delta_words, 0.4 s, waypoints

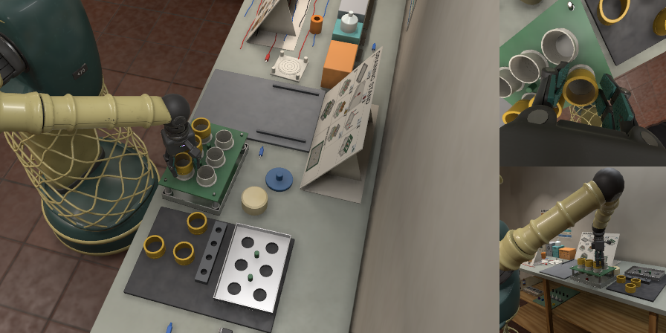R -200 1207 868, 0 100 0, -91 0 -42, 56. Camera 1354, -1 82 58, 100 1 0

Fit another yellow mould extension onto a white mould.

R right 0 tipaway 0 open 15
